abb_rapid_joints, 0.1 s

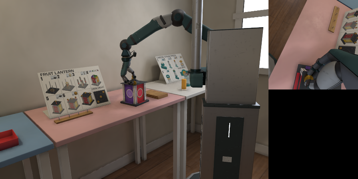R joints -92 48 72 60 -30, 42 566 174, 32 -51 -80, -42 67 -61, 13, tips 15 33 124, 21 59 126, 4 63 126. Torso joints 691. Base. Camera -1225 226 437, 94 25 -24, 25 -97 -4
MoveAbsJ [-92.2,47.9,72.0,60.4,-29.9], vmax, fine, tool0;
g_MoveTo 13.2;
Set_thumb [15.4,32.7,124.2];
Set_index [20.9,58.9,125.5];
Set_middle [3.6,62.9,125.9];
Set_torso [690.5];
Set_base [0.0,0.0,0.0];

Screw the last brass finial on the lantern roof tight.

MoveAbsJ [-89.9,47.3,73.2,59.6,-3.9], vmax, fine, tool0;
g_MoveTo 0.0;
Set_thumb [15.9,36.2,123.2];
Set_index [20.8,55.3,124.2];
Set_middle [4.0,59.3,124.8];
